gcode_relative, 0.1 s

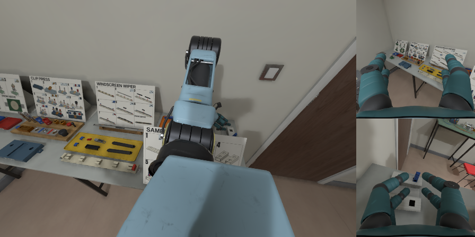R -122 -598 130, -87 -1 -50, -16 95 25, 24, tips 19 -20 131, 19 20 131, -19 21 131, -19 -20 131. L 454 140 517, 62 -78 -7, -78 -62 -6, 112, tips 19 66 131, 19 -66 131, -19 -66 131, -19 66 131. Base. Head -80 44. Camera 65 -81 640, 13 -71 -70, -98 -18 0

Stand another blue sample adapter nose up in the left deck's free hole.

T1 G91 G1 X23.5 Y-5.2 Z-4.5 A4.6 B-4.4 C3.5 S24.1
